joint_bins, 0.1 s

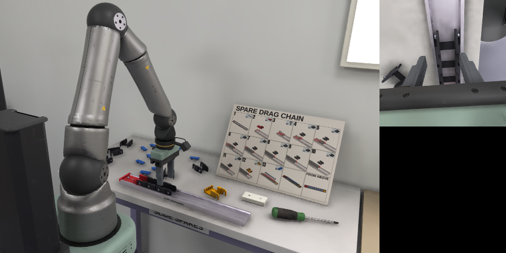R joints -18 18 -23 136 14 28 75, 386 -17 59, 0 0 -100, -100 3 0, 54. Torso joints 531. Base. Camera -469 -567 603, 83 45 -32, 48 -88 2

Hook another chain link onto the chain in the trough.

122 128 129 120 125 135 133 126 128 128 128 128
